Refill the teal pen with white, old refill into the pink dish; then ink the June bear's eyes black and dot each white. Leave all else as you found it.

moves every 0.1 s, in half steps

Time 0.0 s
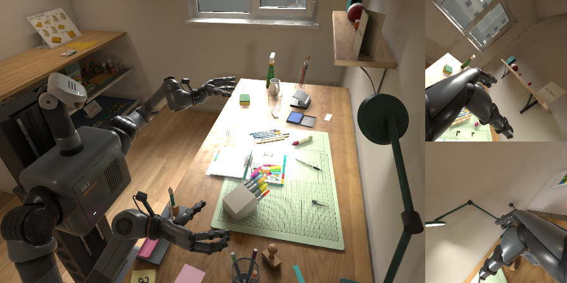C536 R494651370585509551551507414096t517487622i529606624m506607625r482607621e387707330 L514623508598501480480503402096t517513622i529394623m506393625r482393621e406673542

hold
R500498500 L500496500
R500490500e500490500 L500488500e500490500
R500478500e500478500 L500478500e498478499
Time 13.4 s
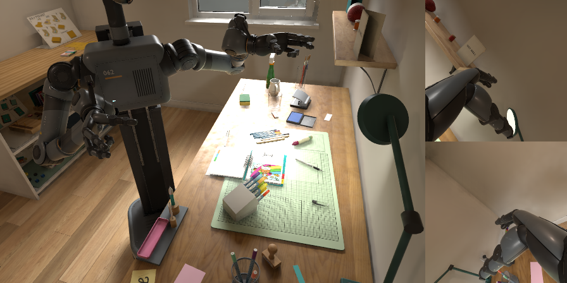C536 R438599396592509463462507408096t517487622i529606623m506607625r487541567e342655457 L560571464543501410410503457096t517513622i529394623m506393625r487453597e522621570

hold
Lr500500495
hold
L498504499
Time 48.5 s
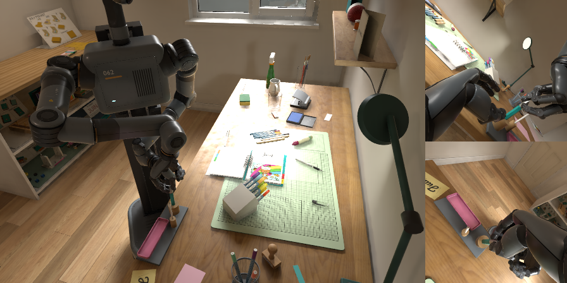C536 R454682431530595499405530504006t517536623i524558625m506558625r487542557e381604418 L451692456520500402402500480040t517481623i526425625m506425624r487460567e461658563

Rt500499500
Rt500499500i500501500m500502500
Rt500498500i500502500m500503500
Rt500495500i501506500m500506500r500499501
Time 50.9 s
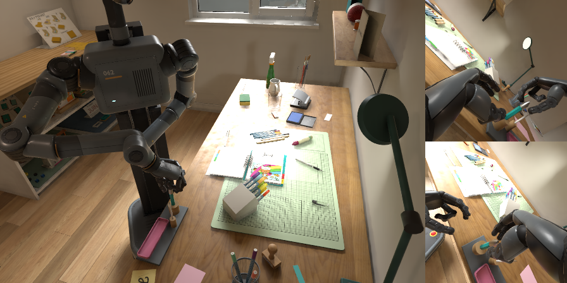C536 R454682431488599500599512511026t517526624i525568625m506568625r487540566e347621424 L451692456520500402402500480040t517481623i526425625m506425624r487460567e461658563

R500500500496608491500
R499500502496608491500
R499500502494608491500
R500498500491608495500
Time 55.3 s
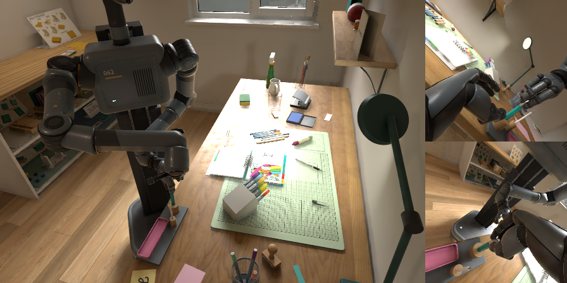C536 R454681431501600500454500589004t517536623i524558625m506556624r487542557e385610421 L451692456520500402402500480040t517481623i526425625m506425624r487460567e461658563

R499490502
R499486502
R499488502
R500494500
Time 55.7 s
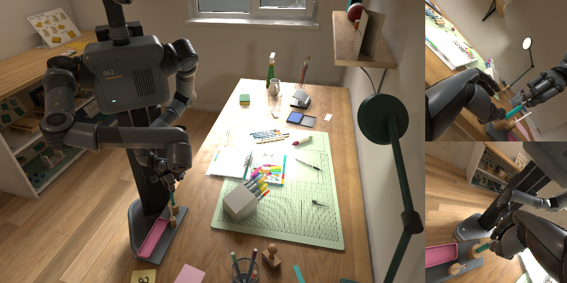C536 R454679431500600500450500587004t517536623i524558625m506556624r487542557e386608420 L451692456520500402402500480040t517481623i526425625m506425624r487460567e461658563

hold
hold
hold
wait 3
R500484500 Li500501500m500501500
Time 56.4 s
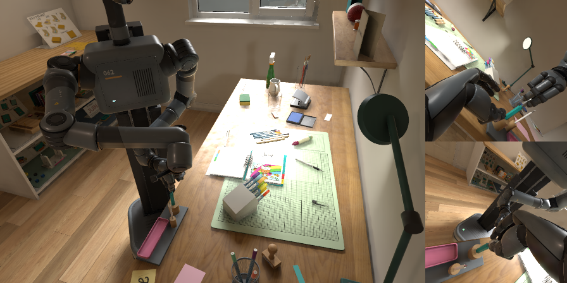C536 R454679431500600500450500587004t517536623i524558625m506556624r487542557e386608420 L451692456520500402402500480040t517481623i526425625m506425624r487460567e461658563

R500468500 Lt501491499i500504500m500504499r500500499
R499462495 Lt500498500i500502500m500502500
R497468489500508500500 Lt500494500i500503500m500502500
R494478475500532500500 Lt501484496i499508498m500508498r500499498
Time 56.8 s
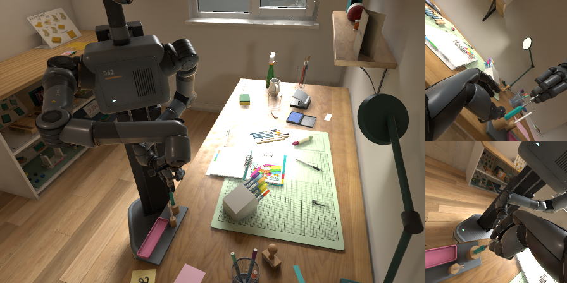C536 R454672430500600500452500588004t517536623i524558625m506556624r487542557e385605419 L451692456520500402402500480033t517477623i526428624m506427624r487460566e461658563

R492486463500556500500e455492489 Lt500499500i500501500m500501500r500499500
R491492453500568500500e448492489 Lt499506501m500499501r500500501
R491494450500570500500e444498492 Lt499510502
R491496450501570498500e440502494
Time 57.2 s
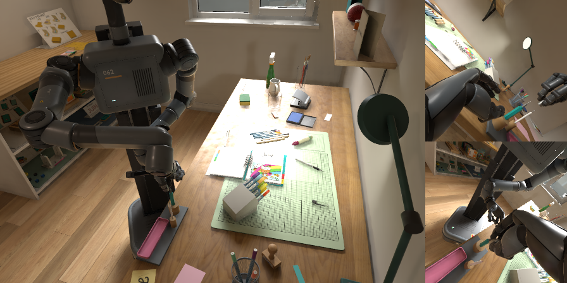C536 R452670421499600500497500600004t517536623i524558625m506556624r487542557e374604417 L451692456520500402402500480030t517476623i526429624m506429624r487460567e461658563

R492498451501570498500e442496495
R492502451500570500500i499486494r500501500
R494508452500568500500 L500500496
R498512454499568497500 L503502476
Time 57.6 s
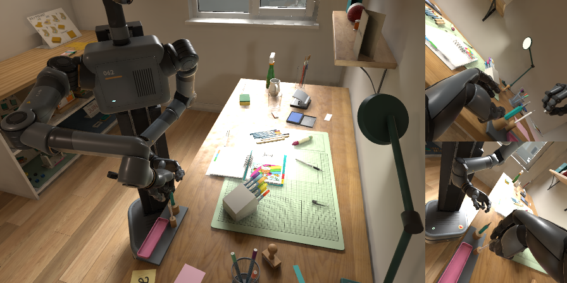C536 R451670410499600500548500588004t517536623i524557625m506556624r486543557e362604417 L451692456520500402402500480032t517477624i526429624m506429625r487460567e461658562

R499514455499570497500 L506504452
R498518457501570498500e455494505 L506504440
R498526457500566500500e467492504 L506504440
R498546461498548499500e484510504 L506504448
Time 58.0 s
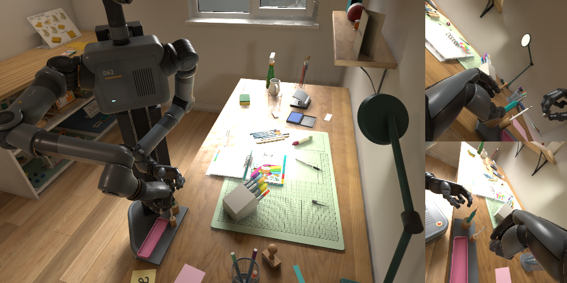C536 R451674400499600501585500552004t517536623i524557624m506556624r486543557e353603418 L452693444520499402402500480032t517478624i526429624m506429625r487460567e459661554

R498570468498528499500e499528506 L507502455e510516461
R498588476498514499500e515542507 L505502461e524516461
R499598483e525550508 L506500466e517512468
R499596490e529552511 L506500471
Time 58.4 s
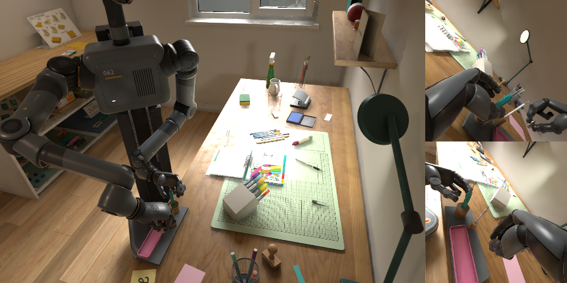C536 R450692395500600500592500539004t517536623i524557624m506556624r486543557e356612419 L453693435520499402402500480032t517478624i526429624m506429625r487460567e462665546

R498582496e527544509 L505500477
R498546499 L501500487
R499516502
hold
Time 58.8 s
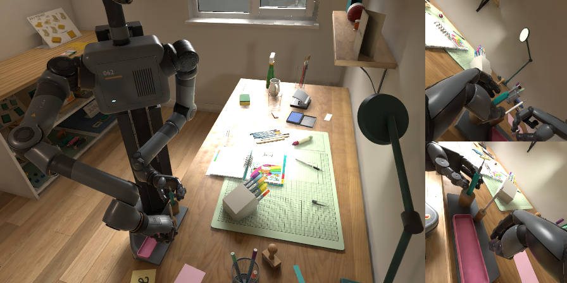C536 R450703394500600500592500540004t517536623i524557624m506556624r486543557e359618420 L454694432520500402402500480032t517478624i526429624m506429625r487460567e461665544

hold
R500504500 Lt500497500i500502500m500503500
R501508498 Lt500494500i500504500m500505500
R500512500 Li500504500m500505500
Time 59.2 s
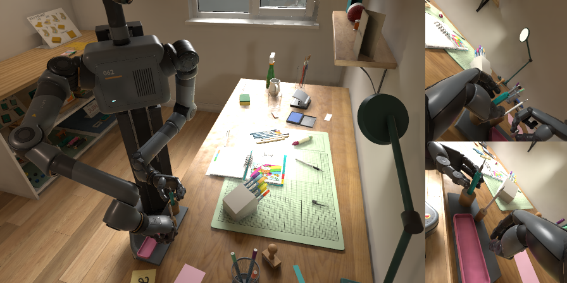C536 R450704394500600500592500540004t517536623i524557624m506556624r486543557e360618421 L454694432520500402402500480027t517475624i526431624m506432625r487460567e461665544

R500512500 Lt500495500i500504500m500505500
R500510500 Lt500496500i500504500m500505500
R500508500 Lt500496500i500504500m500505500
R500506500 Lt500496500i500504500m500505500
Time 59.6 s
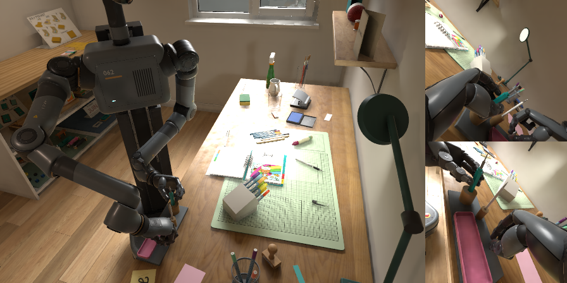C536 R450707394500600500592500540004t517536623i524557624m506556624r486543557e360619421 L454694432520500402402500480016t517469624i525436624m506438625r487460567e461665544

R500506500 Lt500496500i500504500m500505500
Lt500496500i500505500m500505500
Lt500501500i500505500m500500499
R500500500 Li500505500
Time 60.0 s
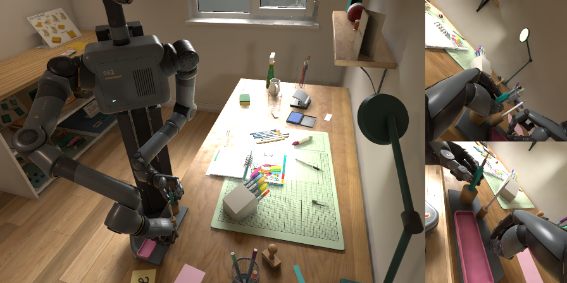C536 R450707394500600500592500540004t517536623i524557624m506556624r486543557e361620421 L454694432520500402402500480011t517468624i525441625m506441625r487460567e461665544

Lt501492498i500502499m500505498
Rt502517494i499489496m500493497 Lt502481494i500505497m500510497r500500497
R500498500t501506498i500496499m500497499 Lt503473490i499510496m500513495
Rt500499500i500501500m500501500 Lt503473489i499512495m500514493r500500497
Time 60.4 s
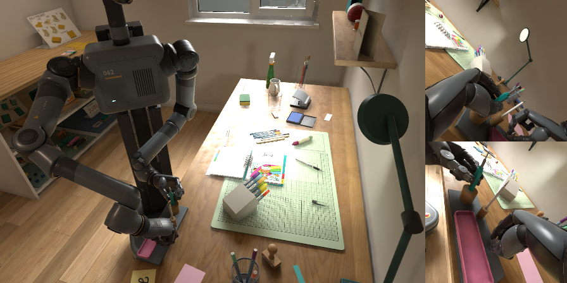C536 R450707394500600500592500540005t517536623i524558625m506556624r486543557e361620421 L454694432520500402402500480008t517465623i525441624m506441625r487460564e461665544

R500498500t500499500i500501500m500501500 Lt503475490r500500497
Rt500499500i500502500m500502500 Lr500500497
Rt500498500i500502500m500502500 Lr500500497
Rt500495500i501506500m500507500r500499501 Lr500500497
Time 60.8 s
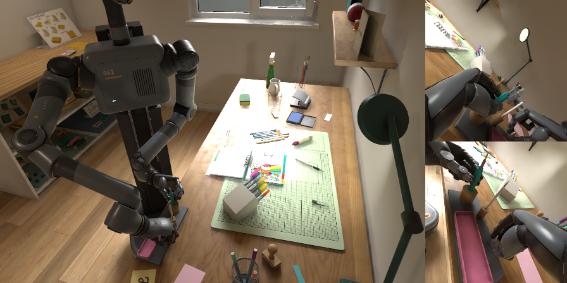C536 R450707394500600500592500540010t517533623i525560625m506559625r486543557e360620421 L454694432520500402402500480007t516465623i525441624m506442625r487460561e461665544

Rt500491500i501508500m500510500r500499505
Rt500494500m500508500r500497507 Lr500499498
Rr500498507
Rr500499505
